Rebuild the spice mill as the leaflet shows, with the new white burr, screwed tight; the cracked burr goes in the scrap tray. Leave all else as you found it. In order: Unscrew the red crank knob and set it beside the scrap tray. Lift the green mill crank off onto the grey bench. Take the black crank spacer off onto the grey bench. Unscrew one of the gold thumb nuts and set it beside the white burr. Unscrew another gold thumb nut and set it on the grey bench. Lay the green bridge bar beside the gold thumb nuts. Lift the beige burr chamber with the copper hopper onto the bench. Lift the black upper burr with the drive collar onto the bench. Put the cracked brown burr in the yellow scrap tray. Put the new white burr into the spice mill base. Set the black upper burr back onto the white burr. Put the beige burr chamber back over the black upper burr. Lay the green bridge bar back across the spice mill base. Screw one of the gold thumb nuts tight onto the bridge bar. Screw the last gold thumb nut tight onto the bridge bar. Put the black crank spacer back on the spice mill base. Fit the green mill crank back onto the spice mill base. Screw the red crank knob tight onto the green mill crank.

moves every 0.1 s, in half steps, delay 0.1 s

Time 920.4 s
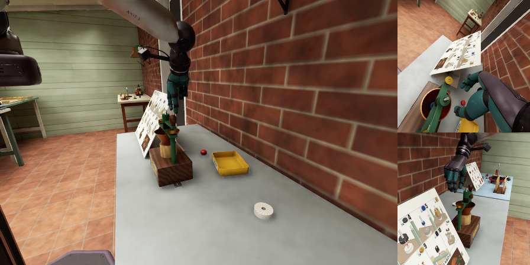C518 R475529414501600500473500596045t515517625i524577625m506577625r490541566l479539559e422441340

R463488463500480500500
R479512481
hold
R496504499
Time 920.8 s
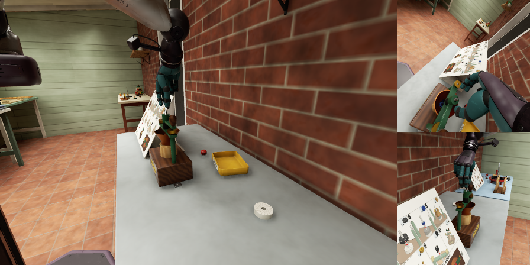C518 R469523407501600500461500592045t515517624i524576625m506577625r490541566l479539559e417438335

hold
hold
R496518499499498502500
R496538499499494502500
R496552499
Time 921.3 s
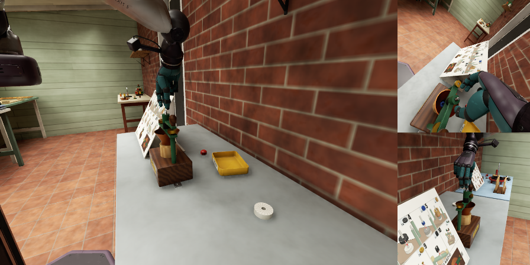C518 R469524407500600500460500592045t515517624i524576625m506577625r490541566l479539559e417438335

R498550499t500505500i500495500m500494500
R498536499t500511500i500489500m500488500
Rt500511500i500489500m500488500
R497506501501500498500t500510500i500489500m500488500
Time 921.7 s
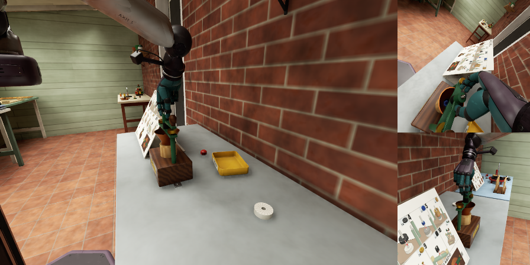C518 R468533406499600500458500591036t515521624i524572625m506572625r490541566l479539559e420443336

Rt500509500i500490500m500495500
Rt500497500i500495500m500499500
Rt500504498i499499499m500497498
Rt501513496i498496498m500493497r500500498l500500498
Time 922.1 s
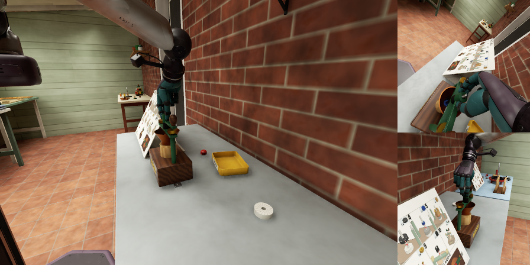C518 R469533407500600500458500591021t515527625i525562626m506564626r490541566l479539559e420444336

Rt501517495i498494497m500492496r500500497
R498496499m500492497l500500497
R498488499t501515496i499493498r500500497
R498474499r500500497l501501498
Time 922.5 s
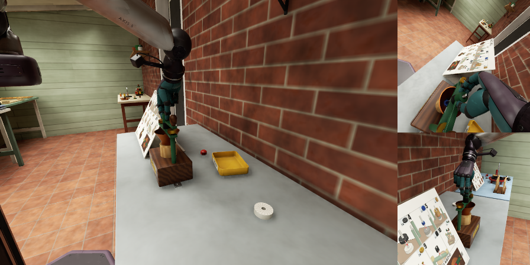C518 R469534407500600500458500591019t515529624i523562625m506563625r490541563l479539557e420444336

R498452499m499491497l501501498
R498436499r500500497l501501498
R496432499
R496438499t501517495i499492497m500491496r500501497l500500498
